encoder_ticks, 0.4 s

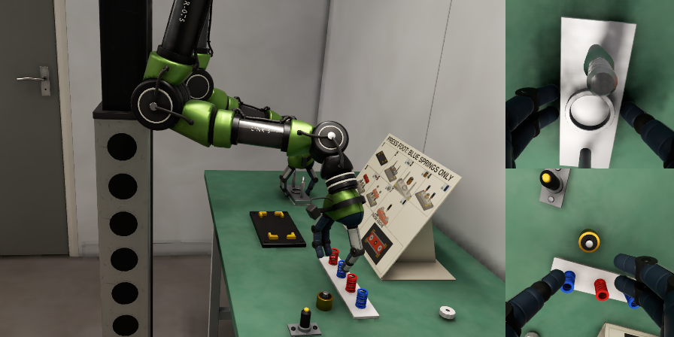R joints 15 -24 111 -32 -66 -120, 320 -333 918, -2 4 -100, -39 92 4, 46, tips 0 -32 146, 12 31 146, -12 31 146. L joints 16 -11 85 15 -36 156, 416 298 823, -2 0 -100, 100 1 -2, 58, tips 0 38 145, 12 -37 147, -12 -37 147. Torso joints 816. Base. Camera -16 -1132 1366, 18 94 -30, 98 -17 7
2215,1776,3310,1685,1302,685,46,0,-32,146,12,31,146,-12,31,146,2226,1919,3010,2224,1635,3819,58,0,38,145,12,-37,147,-12,-37,147,816,0,0,2048

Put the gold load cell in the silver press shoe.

2214,1776,3309,1685,1302,686,46,0,-32,145,12,31,146,-12,31,146,2225,1921,2999,2226,1646,3816,38,0,31,145,12,-31,147,-12,-31,147,816,0,0,2048
